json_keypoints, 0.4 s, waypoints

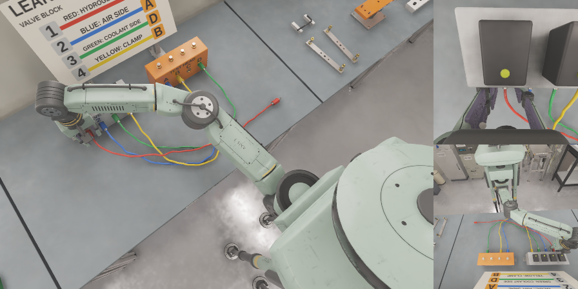R 786 344 62, 0 0 -100, -1 -100 0, 33. Base. Camera 313 264 902, 22 -26 -94, -63 -78 7
{"arm": {"points": [785.4, 344.0, 181.9, 786.2, 370.5, 61.9, 785.7, 317.3, 61.9]}, "base": [0.0, 0.0, 0.000]}

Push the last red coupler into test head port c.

{"arm": {"points": [753.9, 326.1, 208.9, 757.7, 354.9, 88.9, 751.4, 297.0, 88.9]}, "base": [0.2, 0.1, 0.000]}
